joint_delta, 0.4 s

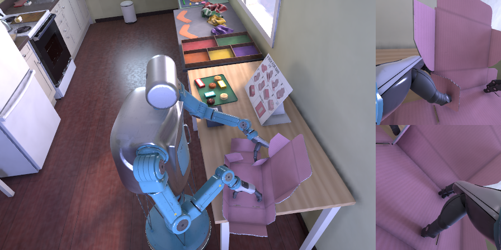R joints 16 13 -42 109 -13 -82 45, 432 -96 15, 2 -6 -100, 100 -3 2, 96, tips 15 -11 122, 21 106 124, 4 106 125. L joints 25 26 -30 83 71 -38 20, 531 98 59, -3 -80 -60, -100 4 0, 62, tips 15 -7 124, 21 -85 125, 4 -84 125. Torso joints 345. Base. Camera 314 -747 1166, -14 70 -70, 99 10 -9

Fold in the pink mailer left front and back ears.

R500500501486507507500491t501504501i500500500m501500500 L490476492490497519495490t501499500i500499500m500520500 B500500500
